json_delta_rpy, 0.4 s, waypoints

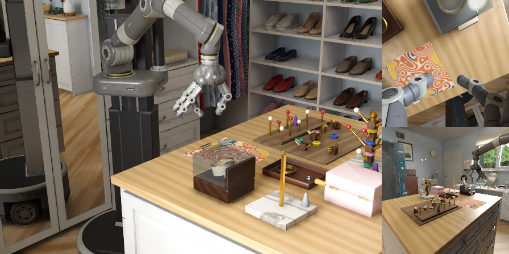R 522 523 234, 0 0 -100, 47 -88 0, 43, tips 0 -34 176, 30 122 159, 0 32 178, -30 122 159. Base. Camera 2280 895 823, -91 -23 -34, -24 97 -2

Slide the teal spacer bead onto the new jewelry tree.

{"arm": {"position": {"x": -0.1, "y": 1.8, "z": -0.8}, "thumb": {"thumb_x": 0.0, "thumb_y": 0.2, "thumb_z": -0.1}, "index": {"index_x": 0.0, "index_y": 3.0, "index_z": -2.9}, "middle": {"middle_x": 0.0, "middle_y": 0.1, "middle_z": -0.1}, "ring": {"ring_x": 0.0, "ring_y": 3.0, "ring_z": -2.9}}, "base": {"forward": 45.9, "left": 2.4, "turn_left": 6.9}}
